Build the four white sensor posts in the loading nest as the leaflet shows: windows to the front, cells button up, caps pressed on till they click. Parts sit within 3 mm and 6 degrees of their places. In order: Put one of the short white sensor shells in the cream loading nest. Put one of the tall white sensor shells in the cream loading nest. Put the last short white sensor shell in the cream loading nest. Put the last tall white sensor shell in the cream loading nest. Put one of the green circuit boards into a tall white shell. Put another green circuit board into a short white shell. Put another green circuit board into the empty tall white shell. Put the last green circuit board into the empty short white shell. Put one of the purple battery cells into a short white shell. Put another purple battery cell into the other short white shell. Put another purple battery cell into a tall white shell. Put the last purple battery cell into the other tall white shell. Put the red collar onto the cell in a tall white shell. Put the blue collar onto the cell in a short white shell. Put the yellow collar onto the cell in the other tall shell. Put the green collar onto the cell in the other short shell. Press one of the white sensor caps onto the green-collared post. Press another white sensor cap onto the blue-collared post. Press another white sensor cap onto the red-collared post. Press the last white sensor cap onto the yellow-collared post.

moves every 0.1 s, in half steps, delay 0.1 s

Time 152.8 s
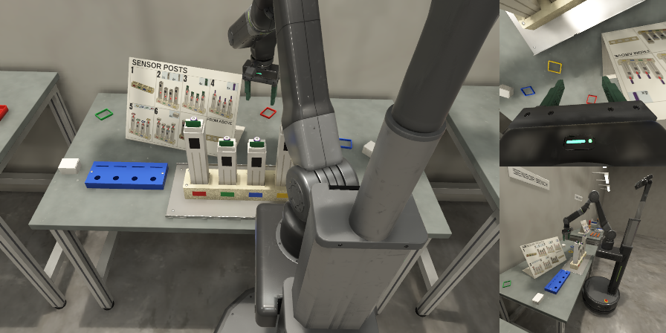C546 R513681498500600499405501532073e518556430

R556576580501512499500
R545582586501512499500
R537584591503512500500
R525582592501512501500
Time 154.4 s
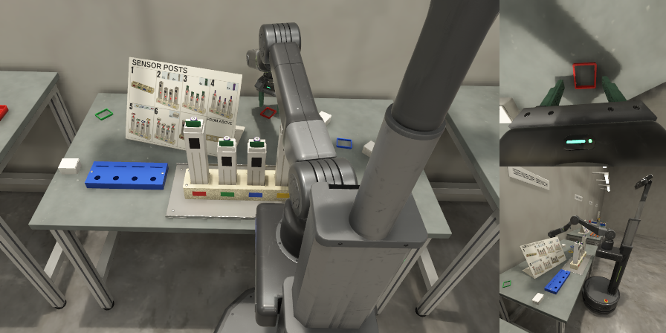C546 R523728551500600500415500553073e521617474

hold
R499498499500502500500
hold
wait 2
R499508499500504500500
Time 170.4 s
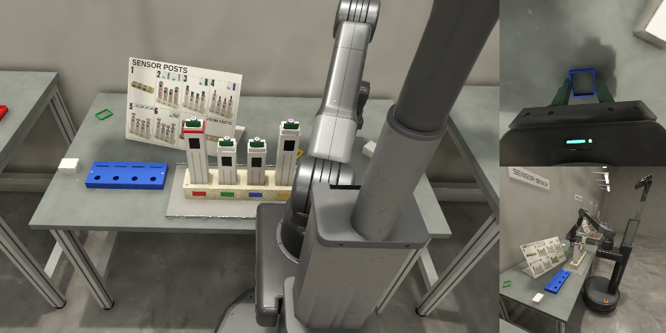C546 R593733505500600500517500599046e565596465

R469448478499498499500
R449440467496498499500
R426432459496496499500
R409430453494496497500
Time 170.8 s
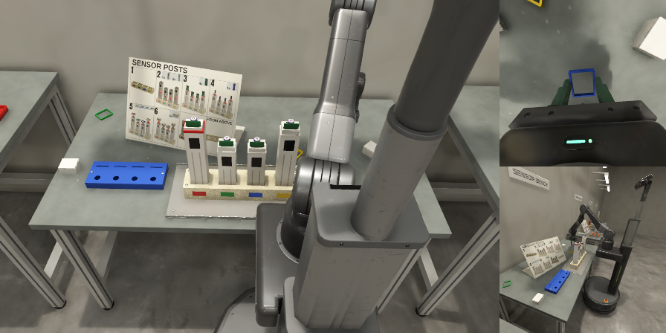C546 R584721500501600498515501599046e560585460

R402432458494496497500
R400436465494496497500
R401438470494496497500
R402436472494496497500
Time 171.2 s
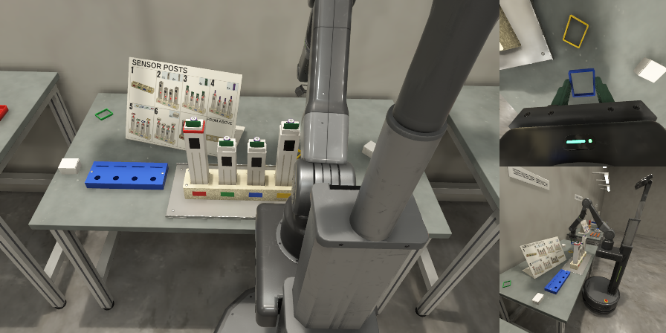C546 R562706492504600495512505599046e544570451

R402434472496496499500
R401436470496496499500
R401436467494496497500
R399436463494496497500
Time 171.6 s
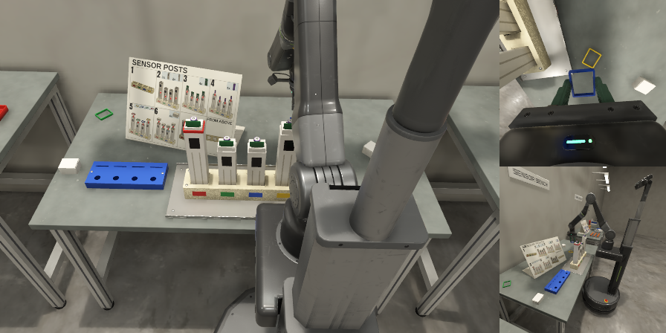C546 R540692486506599492509508599046e530560439

R402434452493496499500
R409434442493496499500
R423436430496496499500
R438442420496496499500
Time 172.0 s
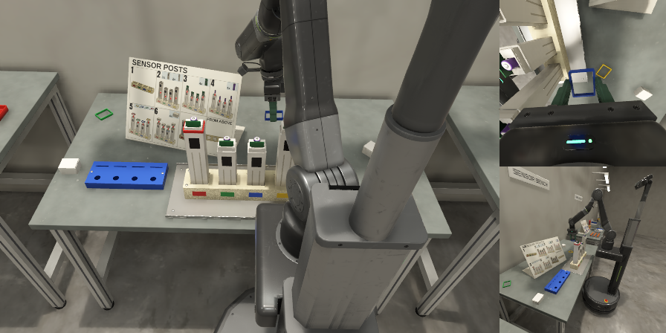C546 R519677475509599488506511599046e521551423

R453454413496496499500
R468466410494498497500
R483484414496498499500
R493502424496498499500
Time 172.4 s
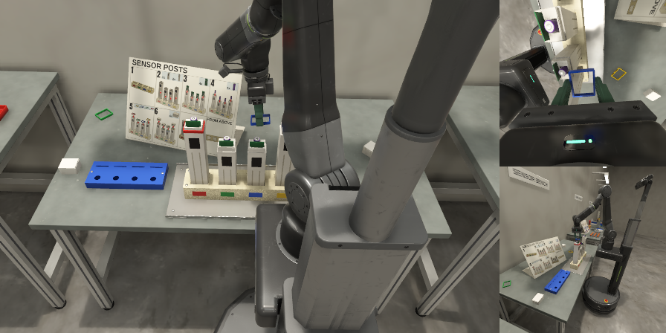C546 R509668456512598486503514599046e520543406

R496514446
R497520469
R498518484
R500512494
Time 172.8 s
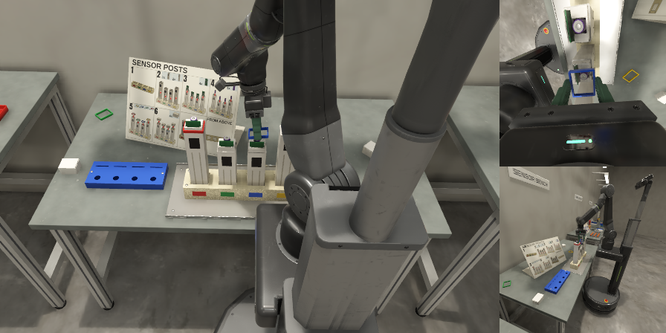C546 R508672445512598484503515599046e520541400

hold
R501500499
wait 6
R501500499
R504500499
hold
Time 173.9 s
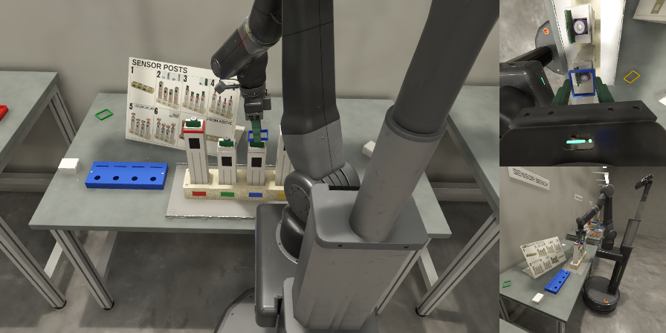C546 R508673445512598484503515599046e519542401

hold
hold
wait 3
R500502500
R499506499
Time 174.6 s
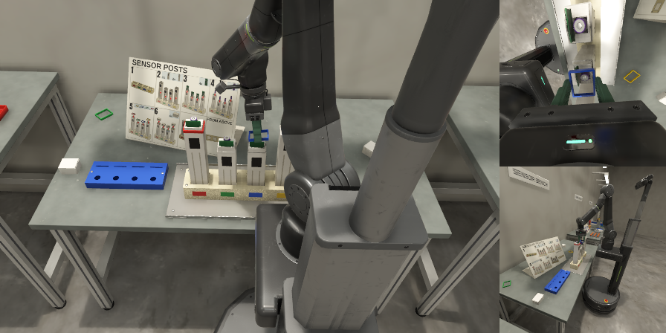C546 R508673445512598484503515599046e519542401

R497510500
R497510500500498500500
R497510500
R499510499501500499500
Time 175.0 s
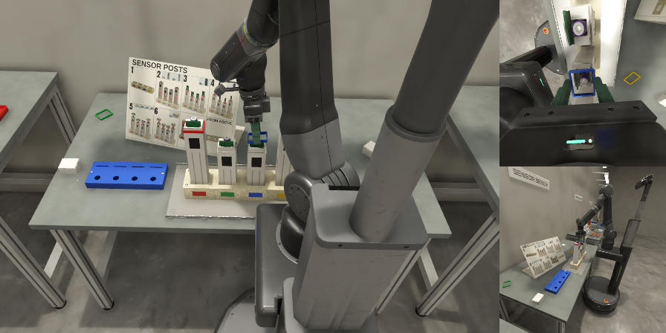C546 R508675445512598484502516599046e517543402

R499510499
R496506499
R496504499499498499500
R497506500493496493500
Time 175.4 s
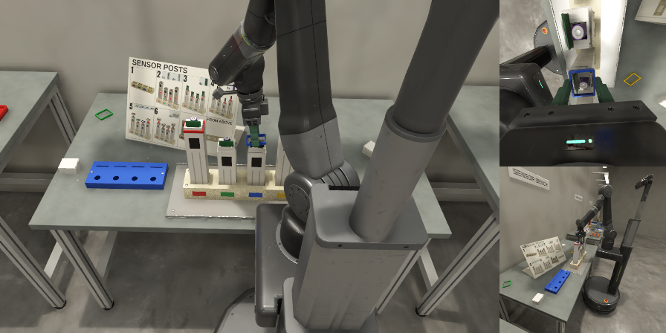C546 R507677445513598485502515599046e516543404

R500508500490498490500
R504504496493498493500
R508498491
R508498491499500507500
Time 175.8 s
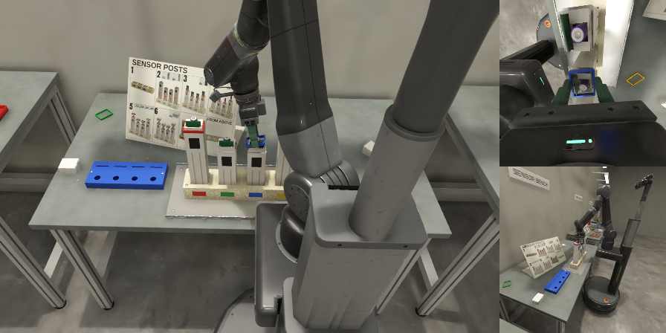C546 R507678445519596480501521598046e513545407

R504502496500502520500
R504504499499502530500
R501504499506502523500
R499506499519504510500
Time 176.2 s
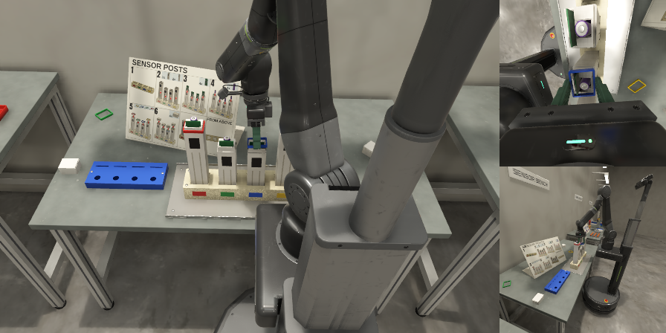C546 R508679444504598480499520598046e517544407

R496506496525504502500
R499508496524502501500
R501510499521500501500
R501510501
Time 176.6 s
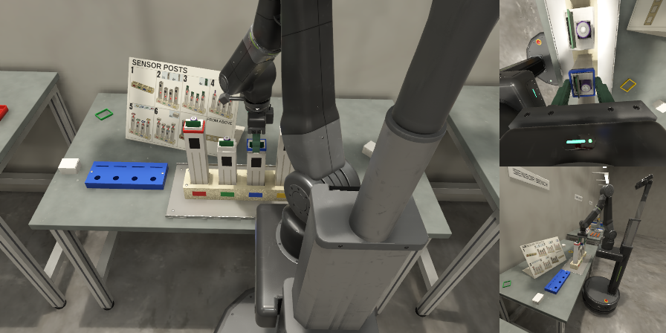C546 R507681443501600497501503600046e518542401

R501510501503500500500
R501508501
hold
R501500499
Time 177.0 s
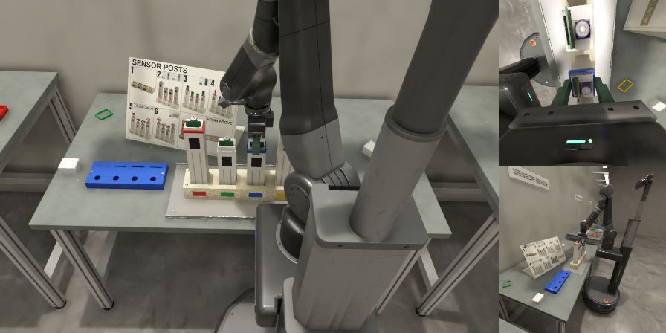C546 R507683444501600500501500600046e517542402

hold
R501500499500500500514
hold
hold
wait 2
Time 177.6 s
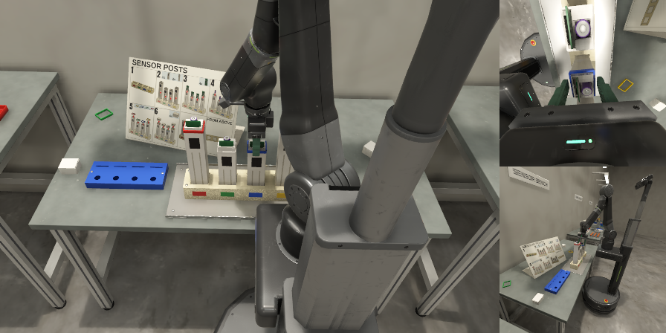C546 R507683444501600500501500600060e517542402

hold
hold
hold
R501482499
R499460499
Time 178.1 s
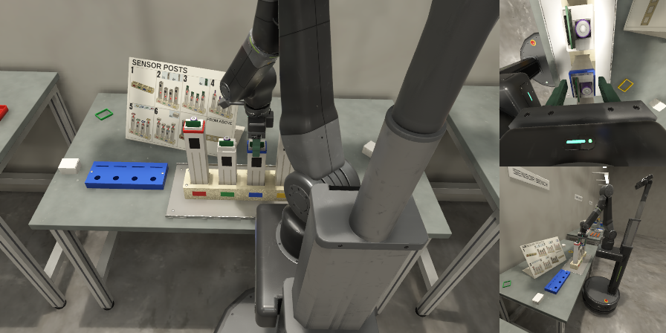C546 R507683444501600500501500600060e517543402

R497434497
R497412497
R501402499
R503406500
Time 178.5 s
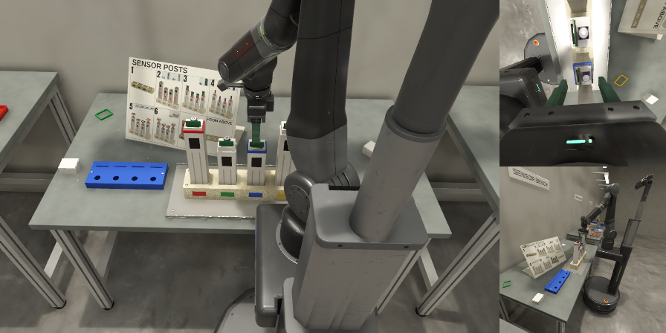C546 R507666443501600500501500600060e526538389

R504426501
R504450499
R503476500
hold
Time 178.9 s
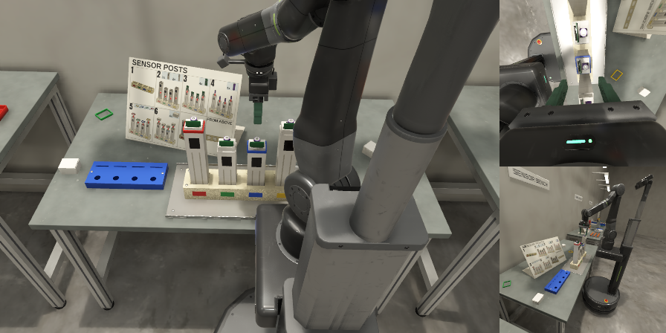C546 R507652443501600500501500600060e535536377

hold
R500500500
hold
B501505500
B503513500
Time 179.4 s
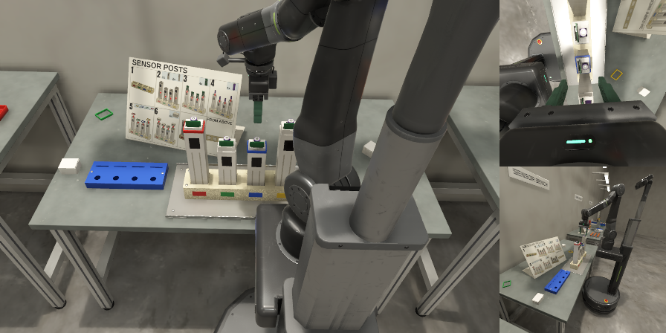C546 R507652443501600500501500600060e536536377

B505523500
B507532500
B509540501
B510547501
